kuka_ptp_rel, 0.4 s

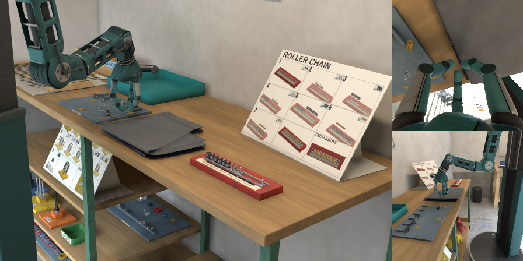R joints 5 3 106 14 -71 159, 458 -8 69, -1 0 -100, -96 -27 1, 15, tips 0 -16 153, 14 8 152, -14 8 152. Torso joints 794. Base. Camera -834 -966 551, 83 45 -33, 49 -87 3

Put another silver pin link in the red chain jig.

PTP_REL {A1 -13.59, A2 7.02, A3 -10.20, A4 -4.29, A5 4.26, A6 5.74}
GRIP(15.6)
